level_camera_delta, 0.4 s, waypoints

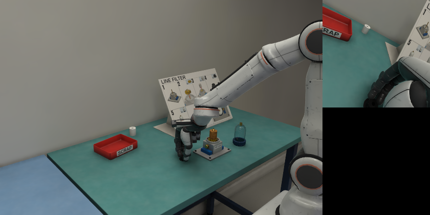R 96 590 1106, -1 100 4, -28 -4 96, 17, tips 22 47 176, 34 85 178, 9 84 177, -15 61 80, -31 60 72. Base. Camera 614, 0 33 94, 100 0 0

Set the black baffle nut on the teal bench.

R500499500500495500506t500496500i500503500m500503500r500500500l501500500 B500500500
